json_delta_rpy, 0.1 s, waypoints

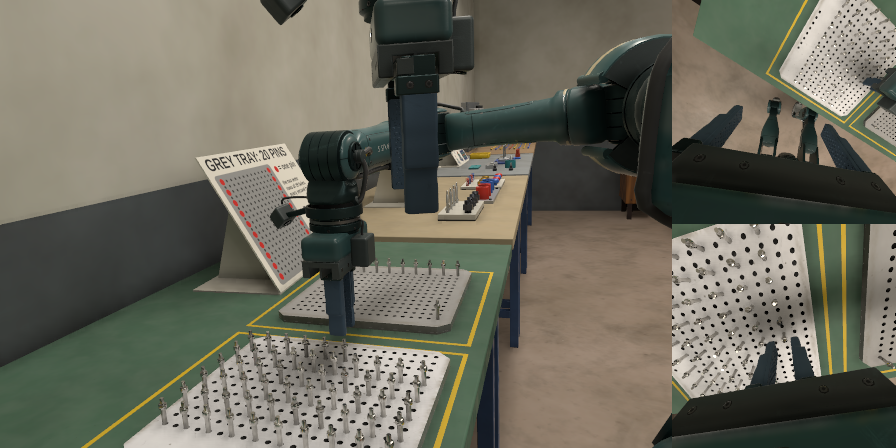R 468 -116 66, 0 0 -100, -33 -94 0, 20. L 397 126 268, 0 0 -100, 0 -100 0, 110. Base. Camera 436 520 319, 5 -98 -19, -100 -4 -7

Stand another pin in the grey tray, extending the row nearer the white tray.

{"right": {"position": {"x": 0.0, "y": 0.7, "z": -2.5}, "rotation": {"roll": 0.1, "pitch": 0.0, "yaw": 0.1}}, "base": {"forward": -0.3, "left": 0.1, "turn_left": 0.0}}
